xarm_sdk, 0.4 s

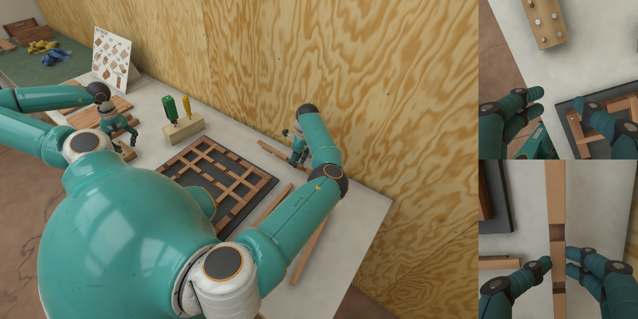R 599 -75 67, 0 0 -100, 100 1 0, 12, tips 0 -15 145, 12 14 146, -12 14 147. L 193 466 141, 0 -1 -100, 93 -37 0, 33, tips 0 26 145, 12 -25 146, -12 -25 147. Base. Camera -32 -346 794, 50 46 -73, 65 -76 -3
right.set_servo_cartesian([599.2, -74.8, 67.3, -179.8, -0.1, 90.4])
right.set_gripper_position(79)
right.move_thumb(0.0, -14.8, 144.6)
right.move_index(11.5, 14.4, 146.2)
right.move_middle(-11.5, 13.8, 146.8)
left.set_servo_cartesian([192.9, 466.2, 141.4, -180.0, 0.4, 68.6])
left.set_gripper_position(225)
left.move_thumb(0.0, 25.7, 145.5)
left.move_index(11.5, -24.8, 146.2)
left.move_middle(-11.5, -24.8, 146.7)
base.move(0.0, 0.0, 0.0)

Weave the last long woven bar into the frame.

right.set_servo_cartesian([556.8, -43.5, 82.2, -178.4, 0.7, 90.4])
right.set_gripper_position(0)
right.move_thumb(0.0, 10.0, 131.5)
right.move_index(11.5, -5.0, 137.6)
right.move_middle(-11.5, -8.0, 137.3)
left.set_servo_cartesian([192.9, 466.2, 141.4, -180.0, 0.3, 68.6])
left.set_gripper_position(228)
left.move_thumb(0.0, 25.9, 145.5)
left.move_index(11.5, -24.8, 146.0)
left.move_middle(-11.5, -24.7, 145.9)
